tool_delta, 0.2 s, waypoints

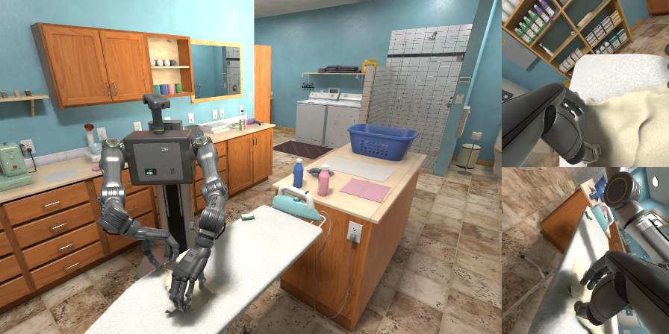R -331 683 785, 28 91 -29, 79 -5 61, 34, tips 18 30 148, 25 81 149, 4 81 149, -15 82 145, -33 84 130. L -200 687 639, 7 99 -8, 63 2 78, 70, tips 18 -12 148, 25 -99 149, 5 -100 149, -15 -100 145, -33 -103 130. Camera 1611, 0 36 93, 100 1 0

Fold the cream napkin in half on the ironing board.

R507499520500500500500t500500500i500500500m500500500r500500500l500500500 L502499519499499500500t501500500i500500500m500500500r500500500l500500500
